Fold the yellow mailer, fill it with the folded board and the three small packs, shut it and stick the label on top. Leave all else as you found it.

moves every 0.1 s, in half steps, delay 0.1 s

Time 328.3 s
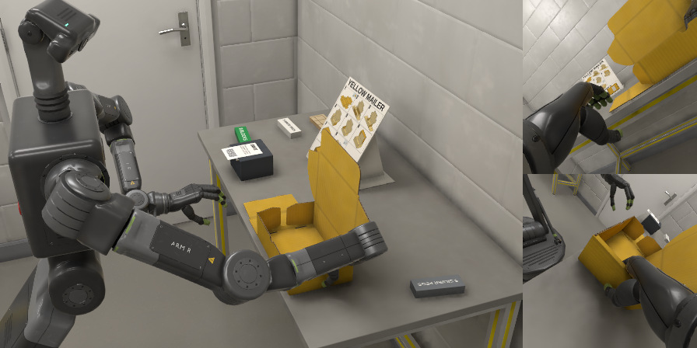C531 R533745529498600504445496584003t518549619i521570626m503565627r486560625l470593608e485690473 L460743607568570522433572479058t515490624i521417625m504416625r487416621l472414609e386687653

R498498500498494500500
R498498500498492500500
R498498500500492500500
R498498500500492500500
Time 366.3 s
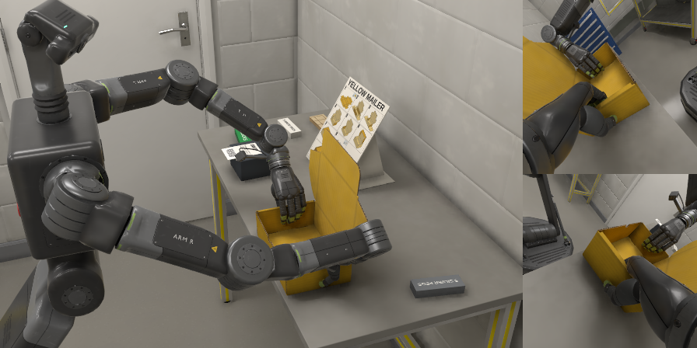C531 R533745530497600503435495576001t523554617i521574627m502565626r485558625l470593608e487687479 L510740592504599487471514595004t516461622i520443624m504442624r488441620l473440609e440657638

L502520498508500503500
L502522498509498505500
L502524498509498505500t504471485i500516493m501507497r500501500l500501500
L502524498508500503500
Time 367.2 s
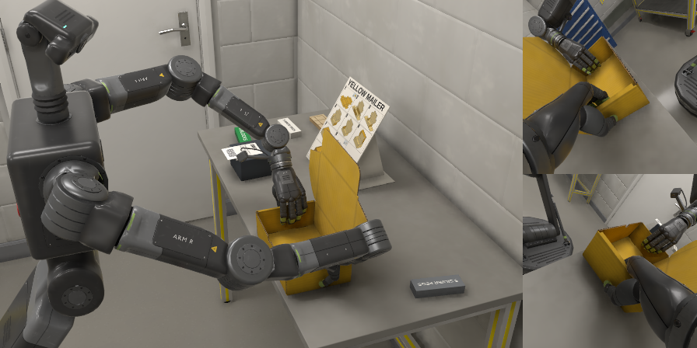C531 R533745530497600503435495576001t523554617i521574627m502565626r485558625l470593608e487687479 L511740592502600496471505596003t517462622i523444624m505443624r488442620l473441609e443653635

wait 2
R498522500 L500520498
R498514500 L500514500
R498508500 L500510500
R498502500 L502506500
R496494500 L502500498
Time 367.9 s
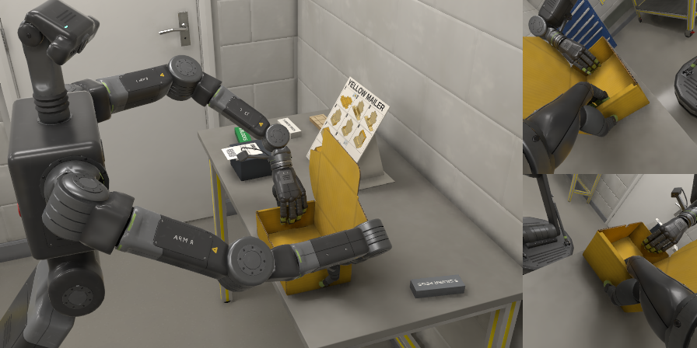C531 R533745529497600503435496576001t523554616i521575627m502565626r485558626l470593608e487687478 L511740592501600495471505596003t517462622i523444624m505443624r488441620l473441609e443653636

R496490500i500499500 L502496498
R496490500t501524481i500498500
R496492500
hold
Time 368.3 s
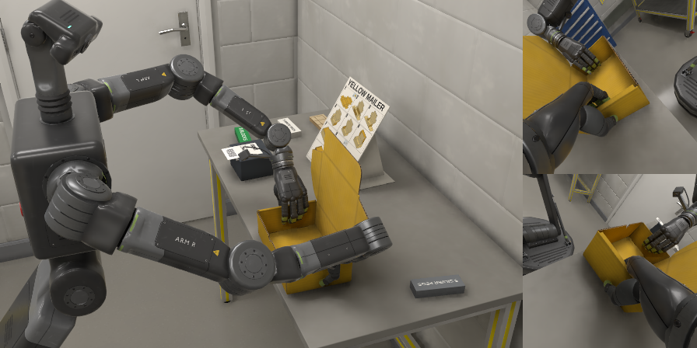C531 R533744529497600501435497576001t523554616i521576627m502565626r485558626l470593608e487688477 L511740592501600496471504596004t517462622i523444624m505443624r488441620l473441609e443652636

Rt501523482
Ri500498500
B502503500
B506512500
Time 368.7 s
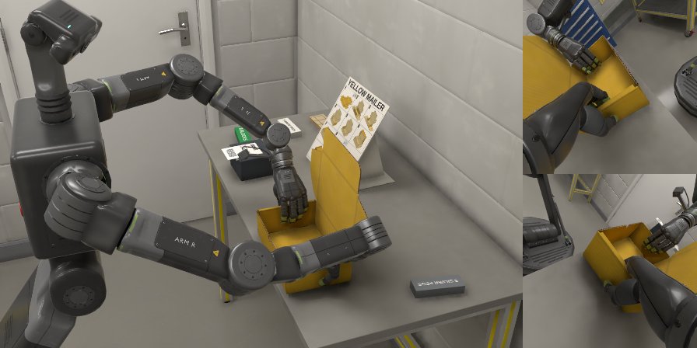C531 R533744529497600501435497576001t523554616i521576627m502565626r485558626l470593608e487688477 L511739592501600496471504596004t517462622i523444624m505443624r488441620l473441609e443652636

B512525499
B518537499
B523546499
B526551500
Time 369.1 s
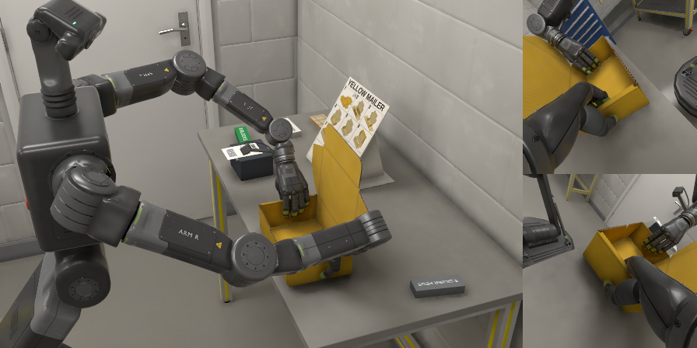C531 R534744539497600502435497576002t523554616i521576627m502565626r485558626l470593608e488687488 L513739601501600496471504596004t517462622i523444624m505443624r488441620l473441609e444652646

B526552499
B525550499
B522544499
B517534500
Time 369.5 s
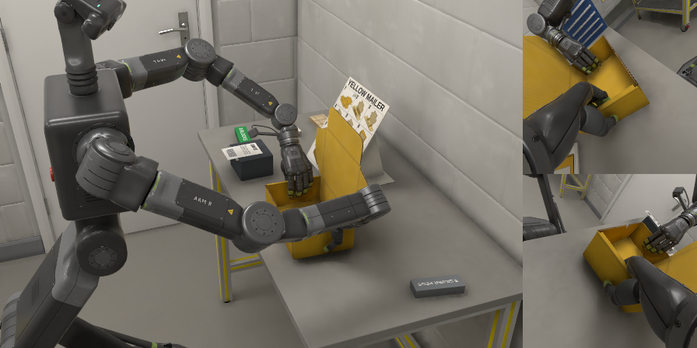C531 R539744565497600501435497576002t523554616i521576627m502565626r485558626l470593608e492688512 L517740627501600495471505596004t517462622i523444624m505443624r488441620l473441609e449652671

B512523500
B505510500
hold
hold
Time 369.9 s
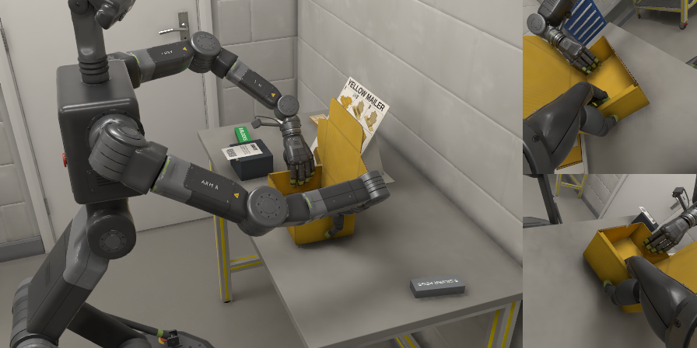C531 R541744577497600501435497576002t523554616i521576627m502565626r485558626l470593608e494688523 L519740640501600495471505596004t517462622i523444624m505443624r488441620l473441609e451652683

hold
hold
hold
hold
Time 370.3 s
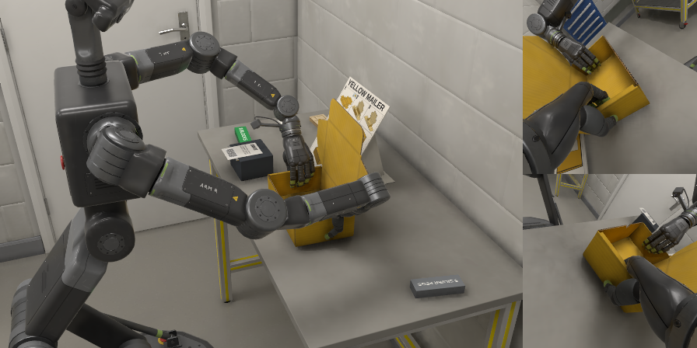C531 R541744575497600502435497576002t523554616i521576627m502565626r485558626l470593608e494688523 L519739638501600496471504596004t517462622i523444624m505443624r488441620l473441609e451652683

L498498496
hold
hold
hold
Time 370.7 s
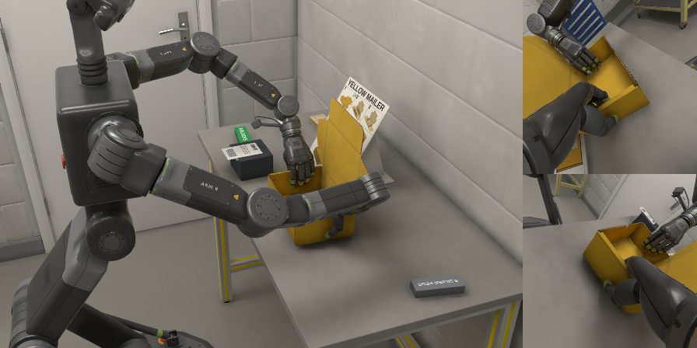C531 R541744576497600502435497576002t523554616i521576627m502565626r485558626l470593608e494688523 L519739638501600496471504596004t517462622i523444624m505443624r488441620l473441609e451652683

Rt500519486m501494498 Lt502476489i497513495m500506497l500501500
Rt500508495i500499500m500498499r500499500l500501500 Lt501490497i499505499m500502499r500501500
Rt500499500i500501500m500501500r500501500 Lt500501500i501500500m500499500r500499500l500499500
Ri500502500r500502500 Lt500501500i501499500
Rt499500500i500502500m500502500r500503500l500501499 Lt500501499i500498499m500498500r500497500l500497500
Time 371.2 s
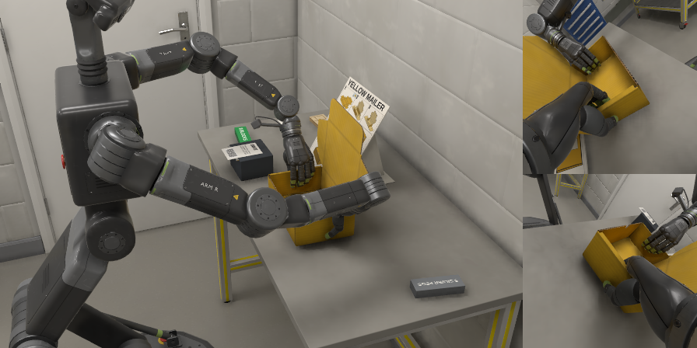C531 R541744576497600502435497576004t523552617i521576627m502566626r485558626l469594608e494688523 L519740638501600496471504596006t517464623i523443624m504442624r488441621l473441609e451652683

Rt499500500i500503500m500503500r500503500l500502499 Lt500501499i500497499m500497500r500497500l500497500
Rt498494501i500504499m500505500r501505499l500504498 Lt500504500i500494500m500494500r500494500l500494500
Rt495476504i500505498m501509499r502509497l502506497 Lt499513501i500488501m500489500r500489501l499487500
Rt493466505i500507498m501512499r501521498l502507496 Lt499517502i499483502m500485501r500485501l499485500
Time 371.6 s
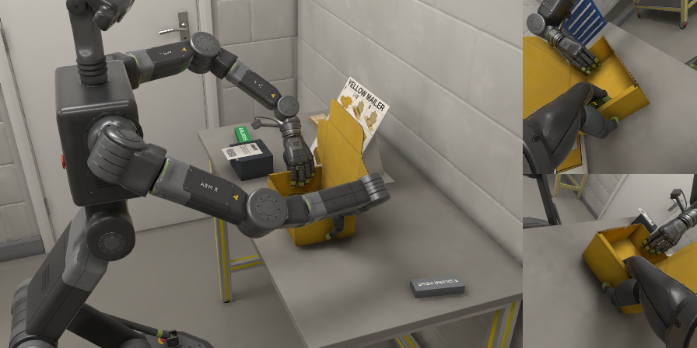C531 R541744576497600503435496576011t523549618i521580627m502569626r485562625l469596606e494688523 L519740638501600496471504596013t517467622i524439624m504438624r488437621l473437609e451652683

Rt495469504i500510499m501515499r502522498l502505498 Lt499519501i498481501m500483501r500484501l499482500
Rt497478502i500509500m501513500 Lt499515501i498486501m500486501r500487500l500486500
Rt499488501i500504500m501507500r501509498 Li499492500r500492500
Rt499494500i500499500r500504499l500501499 Lm500496500l501497500
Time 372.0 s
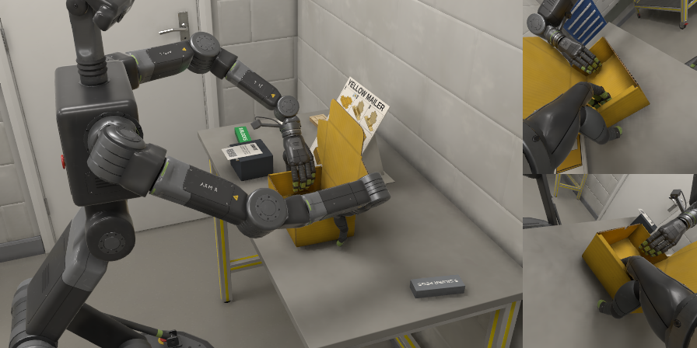C531 R541744576497600503435495576061t516512624i521591625m504586625r487585622l472603603e494688523 L519740638501600496471504596055t515488624i522418626m504419625r488418622l472415609e451652683

Rt499497500i500497500
hold
Rl501499501
Ri500499500
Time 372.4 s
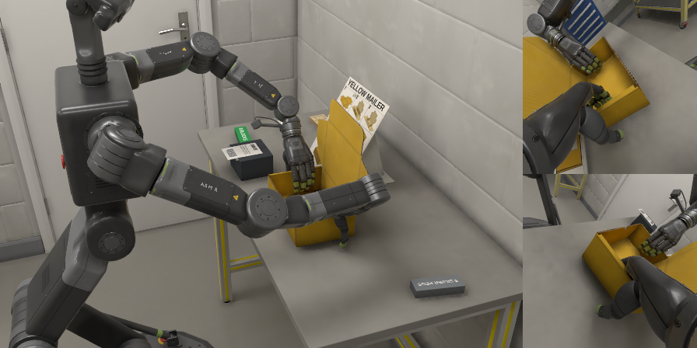C531 R541744576497600503435495576068t515505624i521589625m504588625r487589622l472604602e494688523 L519740638501600496471504596062t515492624i522415626m504415625r488415622l473412609e451652683

R496490498500502498500l501500500 L498490500i499500500
R494478499500504498500 L498478500
R490458499500510500500l499500500 L498460500
R488438499502514500500l499500500 L498442502
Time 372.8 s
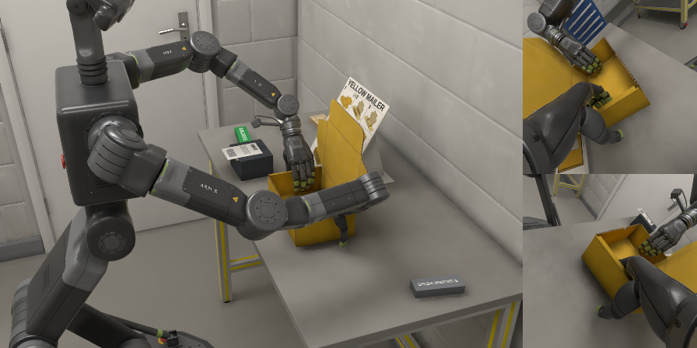C531 R540742576498600503436496577068t515505624i521588625m504588625r487589622l473602603e494688521 L519738638501600496471504596062t515492624i521415625m504415625r488415622l473412609e451651683

R486426497502520500500l499499501 L496432504500498500500
R484422498502522500500l500499501 L493428511500494500500
R487434489502524500500l500498501 L483432528498490500500
R494452474500522500500l500497501 L470440547496488498500
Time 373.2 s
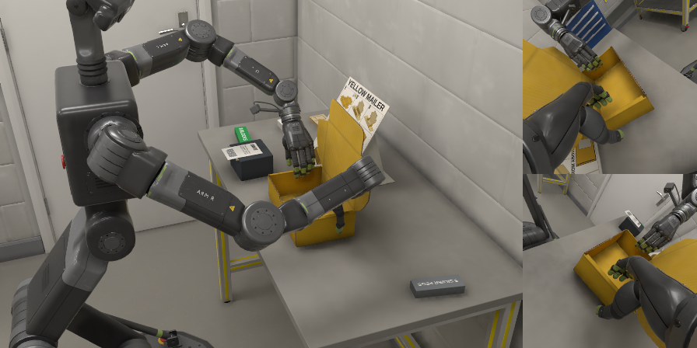C531 R538729576498600504447496584068t515505624i521588625m504588625r487589622l472601604e492689512 L519726639501600496470504595062t515492624i521415625m504415625r488415622l473412609e448642686

R503466445500520500500l500498501 L460448568494486499500
R511470421500518500500l500498501 L453456579494486499500
R517478400500518500500l500499501 L450466583494486499500e419502556
R522482391500518500500l500498501e483484431 L449476581494486497500
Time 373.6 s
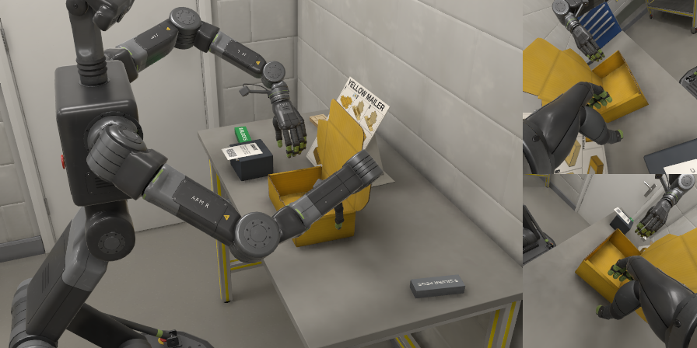C531 R538721566499600505459496591068t515505624i521588625m504588625r487589622l472596607e490690502 L512715651503600493461508592062t515492624i521415625m504415625r488415622l473412609e436636695

R526490397500518500500l500497501 L451482577494488497500
R528492409500516500500l500496501 L453484575496488496500
R526502417498514500500 L451492573496488498500e427522533
R529504421498512500500l500498501 L449494577496488498500
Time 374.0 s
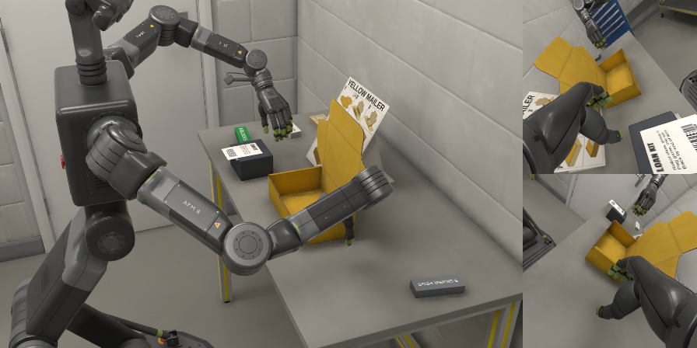C531 R544719546500600505471495595068t515505624i521588625m504588625r487589622l473591608e487687490 L502711667507599489454513588062t515492624i521415625m504415625r488415622l473412609e419637704

R531508423498512500500l500500501 L449496577494488499500
R535514422498512498500 L449496575496490498500
R541520420496512498500 L447494575496490498500
R543524424496512498500 L447494575496488496500
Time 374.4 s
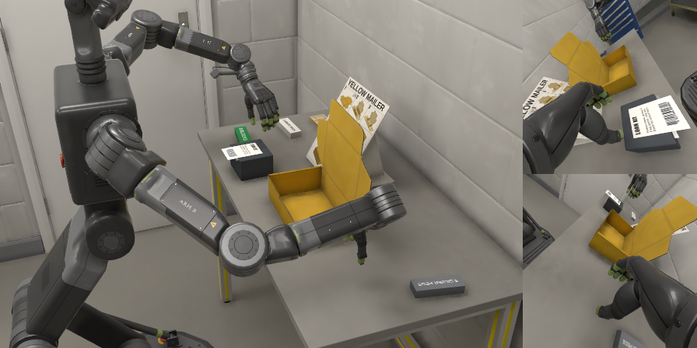C531 R550721531500600504479496598068t515505624i521588625m504588625r487589622l473589609e486683486 L493711682509599486447517583062t515492624i521415625m504415625r488415622l473412609e405641709

R540524436496510500500 L452496571496490496500
R535522448498508498500 L461498560496492498500
R527516463498506498500 L474496543498494500500
R516510476 L482498526498496500500
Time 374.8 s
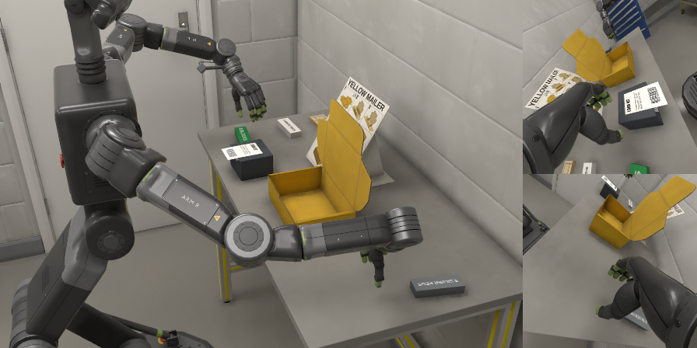C531 R558726517500600502486498599068t515505624i521588625m504588625r487589622l473588609e490679489 L483710696512598484442520579062t515492624i521415625m504415625r488415622l473412609e394644711

R507504489 L489496511
hold
hold
hold
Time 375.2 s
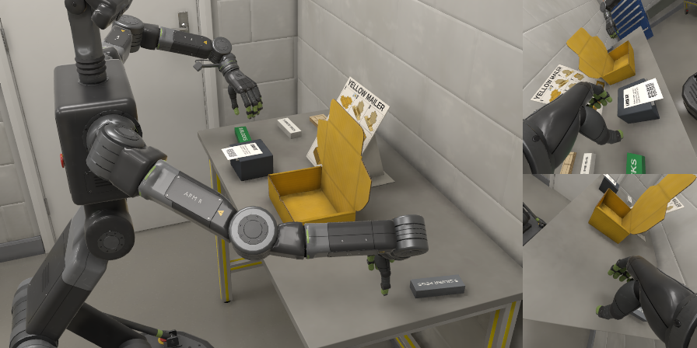C531 R561727515501600501487499599068t515505624i521588625m504588625r487589622l473588609e491677490 L481710700513598483440521577062t515492624i521415625m504415625r488415622l473412609e391645711

hold
L498498500
L500498500
L508494499499498494500
L528486497499496486500
L550474497500494474500
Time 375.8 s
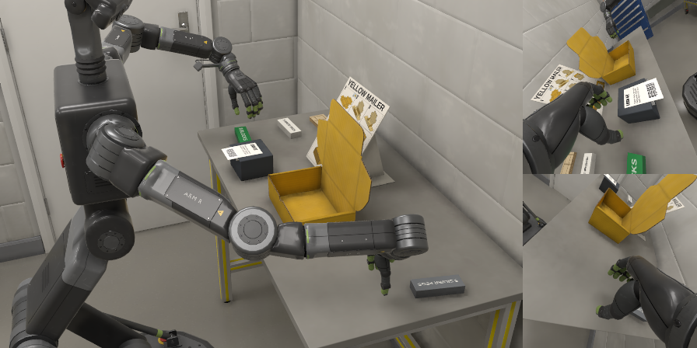C531 R561727515501600501487499599068t515505624i521588625m504588625r487589622l473588609e491677490 L482710700514598483440522577062t515492624i521415625m504415625r488415622l473412609e392645711

L572462497499490464500
R500498498 L589448504500486454500
L602438512499478448500
L609428524501470444500
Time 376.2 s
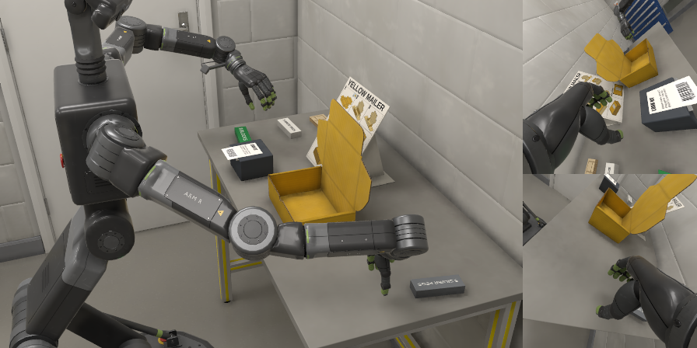C531 R561728515501600501487499599068t515505624i521588625m504588625r487589622l473588609e491677490 L496702700536592484442536573062t515492624i521415625m504415625r488415622l473412609e394646711

L612422538503462443500
L606422558503454447500
L596432577504444453500
L577450595503436464500
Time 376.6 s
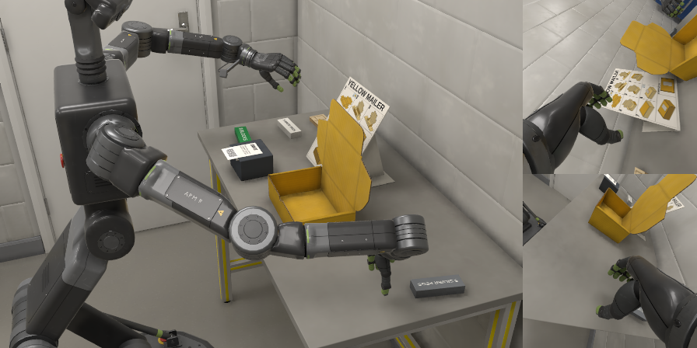C531 R561727514501600501487499599068t515505624i521588625m504588625r487589622l473588609e492677490 L519687708569572498443556560062t515492624i521415625m504415625r488415622l473412609e399650710

L552476608500430478500e522542494
L527506614495430494500
L506534608489434511500
L491552599480438522500e523552488
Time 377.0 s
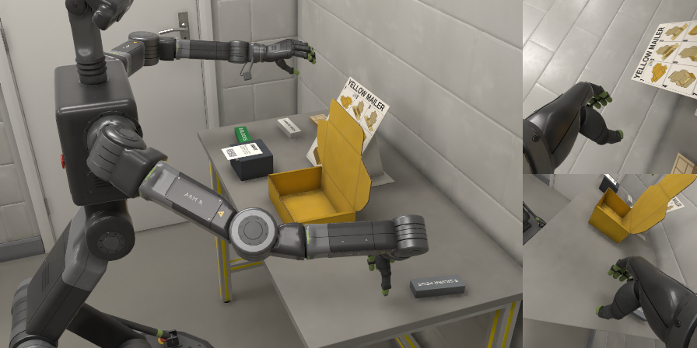C531 R561728514501600501487499599068t515505624i521588625m504588625r487589622l473588609e491678490 L531682730573561531432566531062t515492624i521415625m504415625r488415622l473412609e404658709

L479570580473444529500e525556486
L467592553467456537500e523554484
L459596534464464540500e522548482
L455594512459474538500e520544482
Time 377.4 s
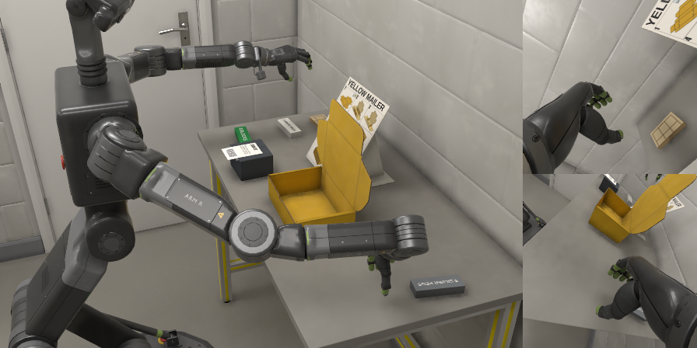C531 R561728514501600501487499599068t515505624i521588625m504588625r487589622l473588609e491678490 L527696747545579542416553491062t515492624i521415626m504415625r488415622l473412609e408667706

L455592492459482534500e518540482
L458582480461490530500e516534482
L463568471464494527500e513530485
L467554471468498523500
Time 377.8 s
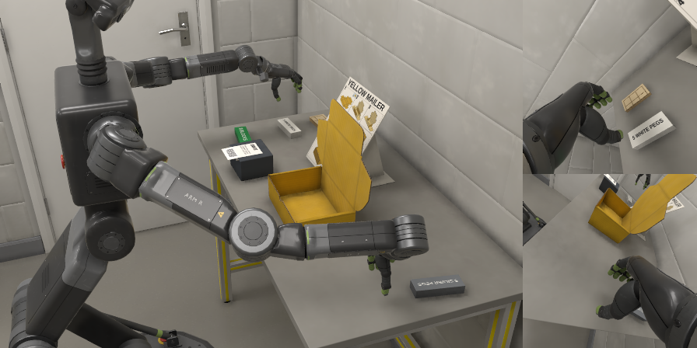C531 R561727514501600501487499599068t515505624i521588625m504588625r487589622l473588609e491678490 L517716746520596521409526468062t515492624i521415625m504415625r488415622l473412609e412675703

L475540472475500516500e507520491
L482522482485502509500
L489512489492502505500
hold
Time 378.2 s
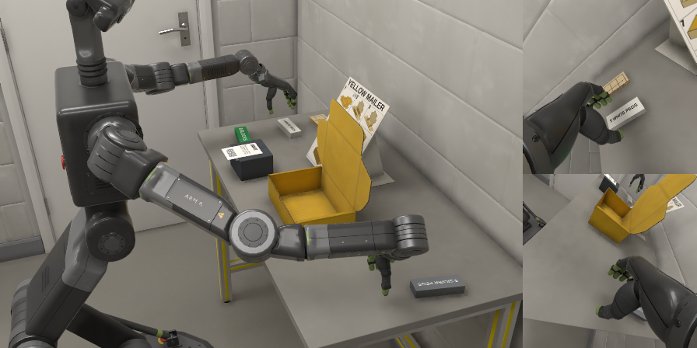C531 R561728514501600501487499599068t515505624i521588625m504588625r487589622l473588609e491678490 L512726740507600504407508465062t515492624i521415626m504415625r488415622l473412609e413679701

hold
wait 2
L498496498
L496494496
hold
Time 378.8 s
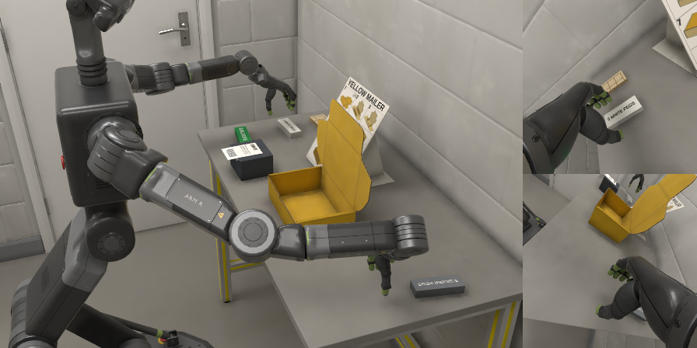C531 R561727514501600501487499599068t515505624i521588625m504588625r487589622l473588609e491678490 L511726740507600503407507465062t515492624i521415626m504415625r488415622l473412609e413679701

hold
hold
hold
B505500500
B516500500
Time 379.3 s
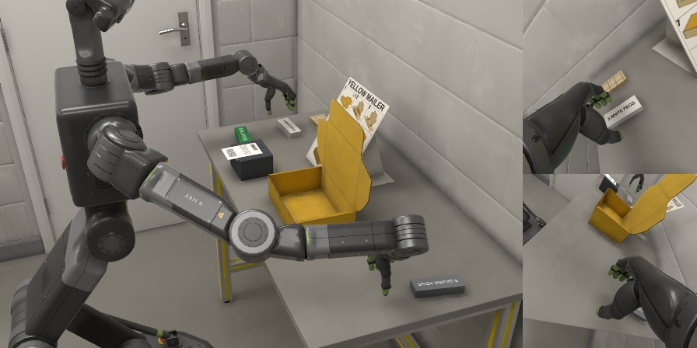C531 R561727514501600501487499599068t515505624i521588625m504588625r487589622l473588609e491678490 L511726740507600503407507465062t515492624i521415626m504415625r488415622l473412609e412679702

B529500500
B540501500
B548501500
B551501500
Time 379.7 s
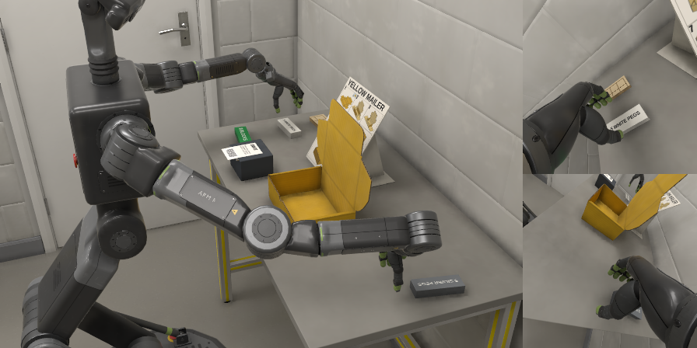C531 R571727517502600501487499599068t515505624i521588625m504588625r487589622l473588609e502678494 L521725743507600503407508465062t515492624i521415626m504415625r488415622l473412609e423679705

B550500500
B547500500
B539501500
B527501500
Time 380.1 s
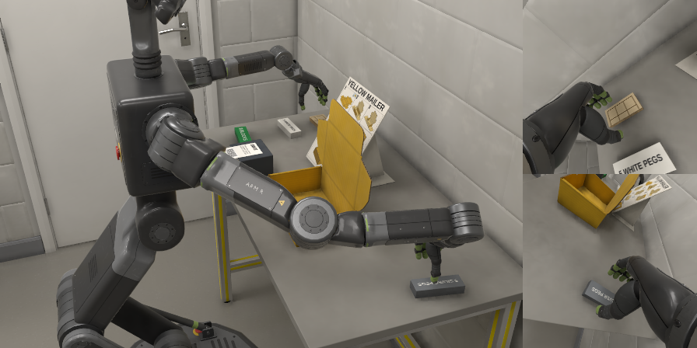C531 R593728525501600501487499599068t515505624i521588625m504588625r487589622l473588609e523678500 L543726750507600503407507465062t515492624i521415626m504415625r488415622l473412609e444679712

B515500500
hold
hold
hold
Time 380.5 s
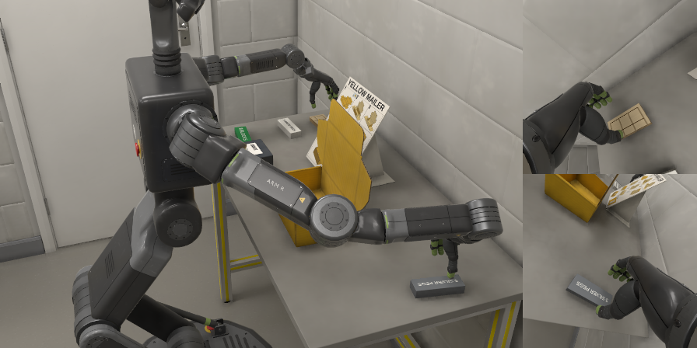C531 R600728527501600501487499599068t515505624i521588625m504588625r487589622l473588609e530679501 L550726752507600503407507465062t515492624i521415626m504415625r488415622l473412609e450679714

hold
L506502501
hold
hold
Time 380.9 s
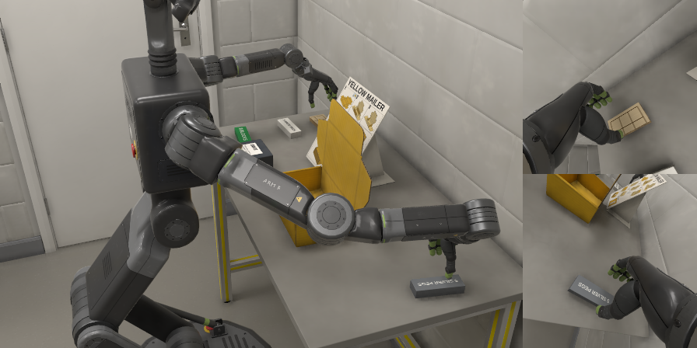C531 R600728527501600501487499599068t515505624i521588625m504588625r487589622l473588609e530678502 L550726752507600503407507465062t515492624i521415626m504415625r488415622l473412609e451679714

hold
hold
hold
hold
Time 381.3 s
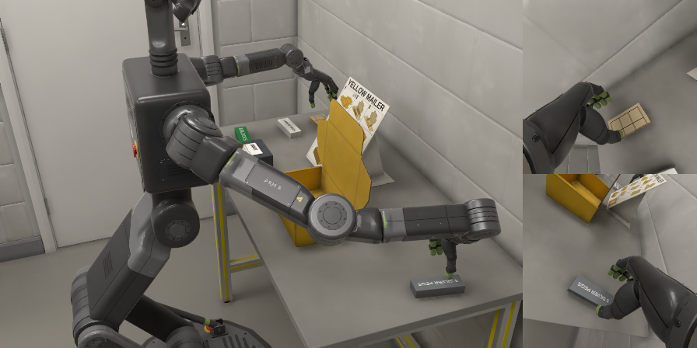C531 R600727527501600501487499599068t515505624i521588625m504588625r487589622l473588609e530678502 L549725752507600503407507465062t515492624i521415626m504415625r488415622l473412609e451679714

R498504500 L500506500t500506500i500494500m500494500r500494500l500495499
R498510498 L498514500t500508500i500492500m500492500r500492500l500493498
R496524498 L498530500498500502500r500493500
R496536498 L500542500
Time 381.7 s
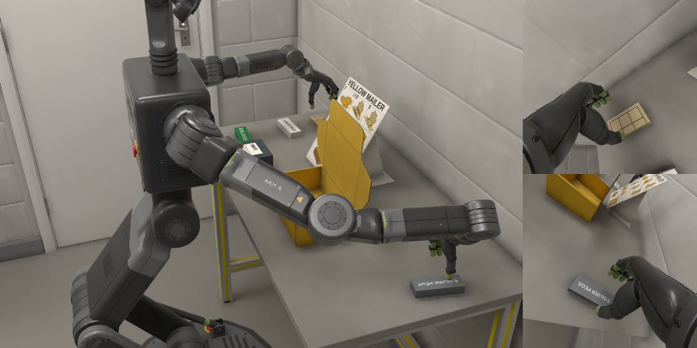C531 R600729527501600501487499599068t515505624i521588625m504588625r487589622l473588609e530679502 L550727752507600503407507465072t515497625i521409626m504410625r488409622l472407608e451679714

R494544499 L502552500498500504500
R494546499500500502500 L500556500
R492544499 L500554500500500502500
R492538499 L500552500498500502500
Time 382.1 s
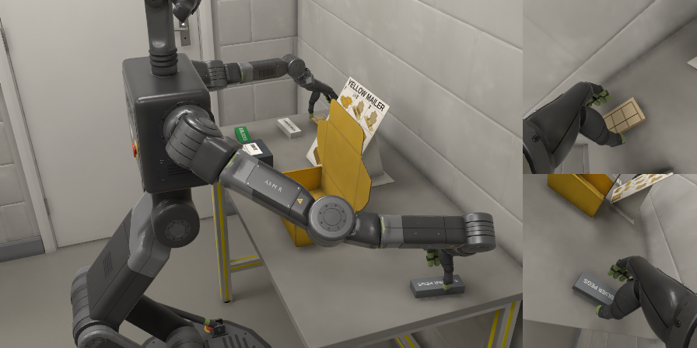C531 R599737527501600501487499599068t515505624i521588625m504588625r487589622l473588609e530681505 L550737753504600501406505465078t515500624i521407626m504407625r488406622l473405607e455683711

R494530499 L500538500
R496520500502500500500 L500524500500500502500
L500510500
hold
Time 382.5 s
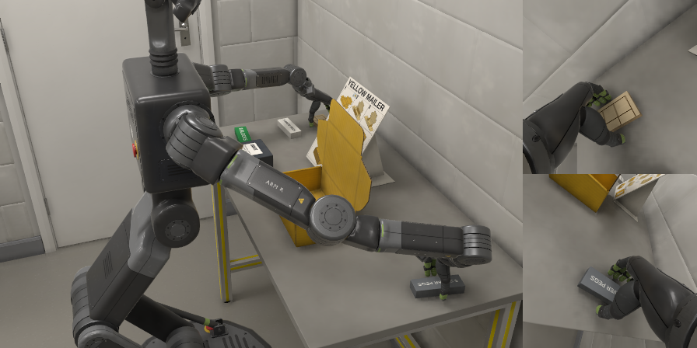C531 R598744527500600502487498599068t515505624i521588625m504588625r487589622l473588609e530682507 L550746753503600501406503465078t515500624i521407626m504407625r488406622l473405607e458685708

hold
hold
Rt500503500i500497500m500497500r500497500l499500500 Lt500498500i500502500m500503500r500502500l500502501
Rt500505500i500495500m500495500r500495500l500497500 Lt500495500i500504500m500505500r500504500l500504502
Rt500505500i500495500m500495500r500495500l500498500 Li500504500m500505500r500504500l500504502
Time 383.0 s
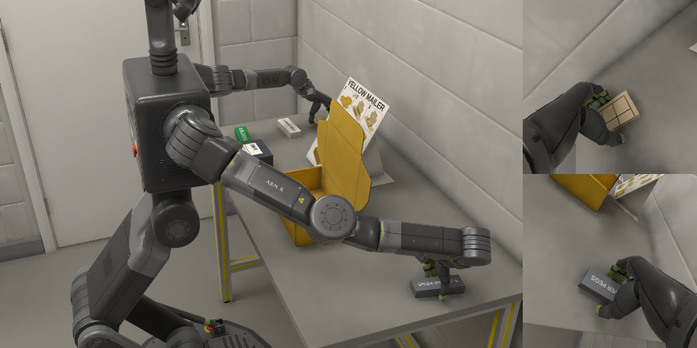C531 R598744527500600502488498599065t515507624i521587625m504587625r487587622l473587610e530682507 L550746753503600501406503465076t515499624i521408626m504409625r488407622l473407608e459685708

Rt500505500i500495500m500495500r500495500l500500499 Lt500495500i500504500m500505500r500505500l500504501
Rt500505500i500495500m500495500r500495500l499503498 Lt500495500i500504500m500505500r500505500l500505501
Rt500504500i500495500m500495500r500495500 Li500504500m500505500r500505500l500503500
Rt500504500i500495500m500495500r500495500l499508498 Lt500496500i500504500m500505500r500505500l499500499
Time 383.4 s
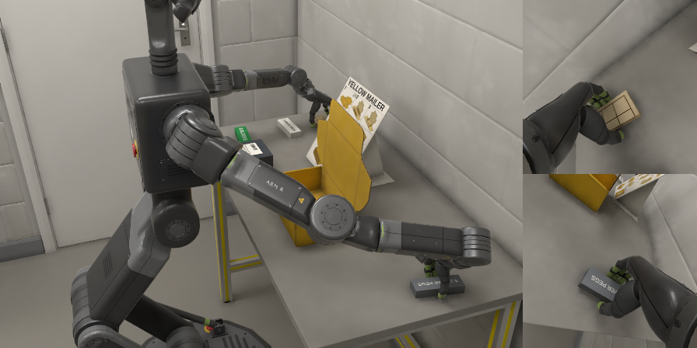C531 R598744527500600502488498599052t515513624i521580625m504580625r487580622l474582611e531682507 L550746753503600501406503465064t515493624i521413625m504415625r488414622l474416611e459685708

Rt500504500i500495500m500495500r500495500 Lt500496500i500504500m500505500r500505500l499497498
Rt500504500i500495500m500495500r500495500 Lt500495500i500505500m500505500r500505500l499497498
Rt500504500i500495500m500495500r500495500 Lt500495500i500505500m500505500r500505500l499496498
Rt500504500i500495500m500495500r500495500 Lt500501500i500505500m499500500r500505500l499494498
